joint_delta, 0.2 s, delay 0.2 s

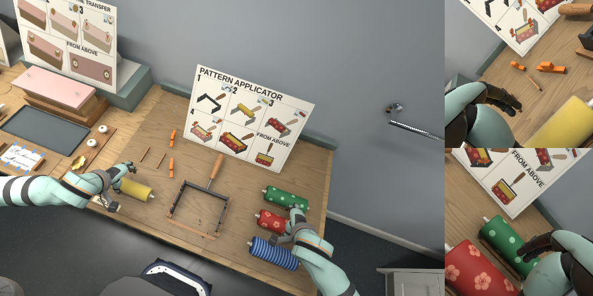R joints 45 70 -36 121 75 -89 80, 497 -258 106, -1 0 -100, 100 5 -1, 72, tips 13 -3 104, 18 82 105, 4 82 105. L joints 29 75 -25 142 74 -101 100, 400 263 105, -1 0 -100, -100 -5 1, 64, tips 13 -2 105, 17 -79 105, 4 -78 105. Torso joints 230. Base. Camera 275 -51 793, 48 11 -87, 39 -91 11

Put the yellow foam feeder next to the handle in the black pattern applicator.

R491493497493484510493501t500500500i500500500m500500500 L486493495497477509493502t500502500i500500500m500499500 B500500500
